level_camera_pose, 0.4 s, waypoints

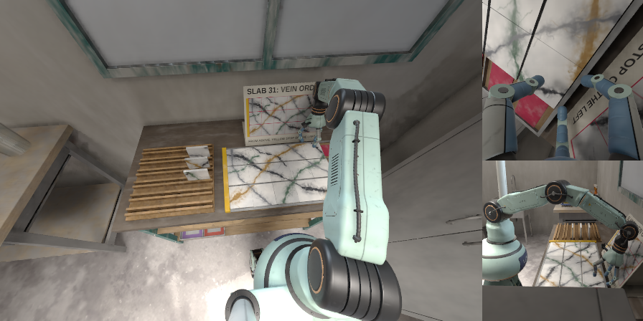R 367 660 545, 4 93 -36, -9 36 93, 65, tips 0 -41 146, 36 20 147, -35 20 146. Base. Head -6 57. Camera 710, 0 84 54, 100 0 0
R592665386504593464491536593065t500500500i500500500m500500500 B500500500 E500500

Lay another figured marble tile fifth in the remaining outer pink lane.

R592665384504593464491536593065t500499500 E501500
